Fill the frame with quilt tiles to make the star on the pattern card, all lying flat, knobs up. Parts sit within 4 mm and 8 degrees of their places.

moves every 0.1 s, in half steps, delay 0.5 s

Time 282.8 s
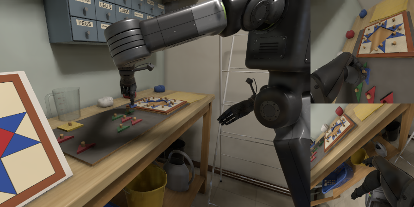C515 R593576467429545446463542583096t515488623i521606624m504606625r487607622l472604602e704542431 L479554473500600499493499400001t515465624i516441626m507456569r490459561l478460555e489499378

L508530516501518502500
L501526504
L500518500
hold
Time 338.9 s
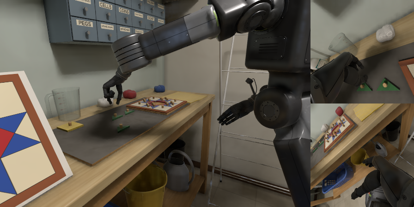C515 R593576468429545446463542583096t515488623i521606624m504606625r487607622l472604602e704543431 L447555467501600499597499476011t515472624i515435625m506457574r490460566l478461559e487495384

L423504418500504500500
L450514446
L473524472
L493526492499500503500
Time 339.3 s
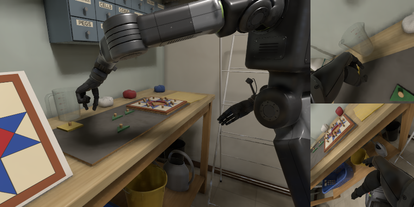C515 R593576467429545446463542583096t515488623i521606624m504606625r487607622l472604602e704543431 L426555444501600500596499473011t515472624i515435625m506457574r490460566l478461559e486486371

L499518498
L503510501
hold
hold
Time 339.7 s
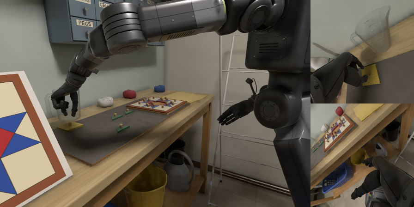C515 R593576467429545446463542583096t515488623i521606624m504606625r487607622l472604602e704543431 L414558432501600500596499471011t515472624i515435625m506457574r490460566l478461559e487485368

hold
hold
hold
L503500503
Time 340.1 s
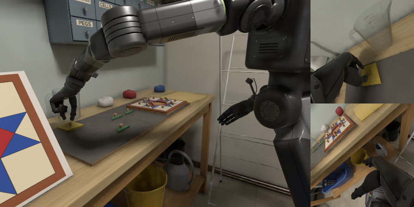C515 R593576467429545446463542583096t515488623i521606624m504606625r487607622l472604602e704543431 L414560431500600499596500471011t515472624i515435625m506457574r490460566l478461559e487486369

hold
L501498504
hold
L501500502
hold
L503508501
L503518501
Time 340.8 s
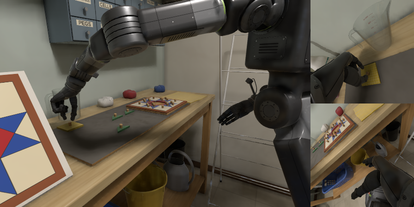C515 R593576467429545446463542583096t515488623i521606624m504606625r487607622l472604602e704543431 L414560432500600499596500471011t515472624i515435625m506457574r490460566l478461559e487486369

L503524503
L503526501
L503522501
L503514501
L503506501
